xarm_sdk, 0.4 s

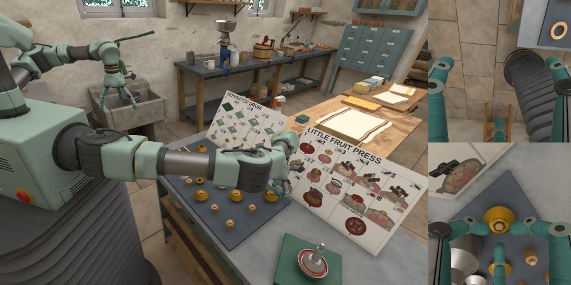R 379 -667 915, 1 0 -100, -98 22 -1, 33, tips 0 -25 132, 21 12 132, -21 12 133. L 496 90 1125, 0 0 -100, 0 -100 0, 142, tips 0 82 147, 71 -41 147, -71 -41 147. Base. Camera -293 -593 1550, 81 22 -55, 28 -96 4
right.set_servo_cartesian([379.0, -666.5, 914.9, -179.7, 0.2, -102.7])
right.set_gripper_position(198)
right.move_thumb(0.0, -24.6, 132.2)
right.move_index(21.2, 12.4, 132.2)
right.move_middle(-21.1, 12.0, 132.5)
left.set_servo_cartesian([496.1, 90.5, 1125.2, -179.9, 0.1, 0.1])
left.set_gripper_position(850)
left.move_thumb(0.0, 82.0, 146.6)
left.move_index(71.1, -41.0, 146.5)
left.move_middle(-71.1, -41.0, 146.5)
base.move(0.0, 0.0, 0.0)

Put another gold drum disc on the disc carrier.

right.set_servo_cartesian([378.8, -666.5, 892.1, -180.0, -0.1, -102.4])
right.set_gripper_position(199)
right.move_thumb(0.0, -24.8, 132.2)
right.move_index(20.6, 12.2, 132.3)
right.move_middle(-21.2, 12.1, 132.4)
left.set_servo_cartesian([496.0, 90.3, 1125.1, -179.9, 0.0, 0.1])
base.move(-0.1, -0.1, 0.0)
